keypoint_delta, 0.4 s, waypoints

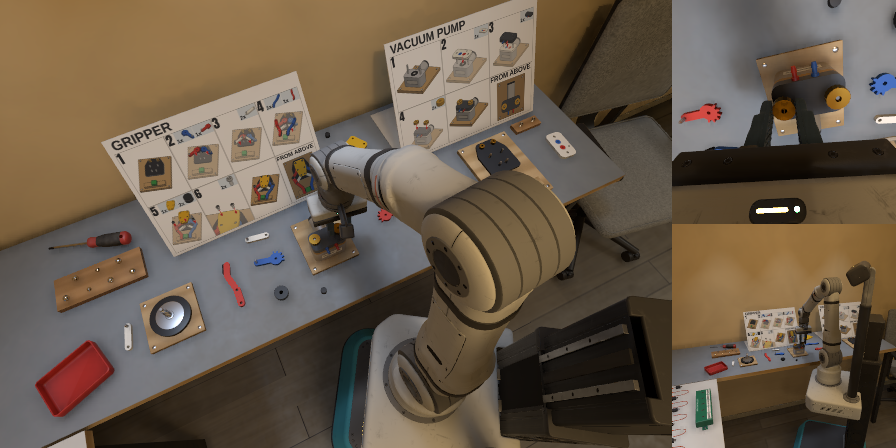R -20 759 394, 0 100 0, -95 0 -30, 24. Base. Camera 1651, -3 88 47, 100 3 0

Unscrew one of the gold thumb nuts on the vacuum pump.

R501499501514501504485501495 B500500500
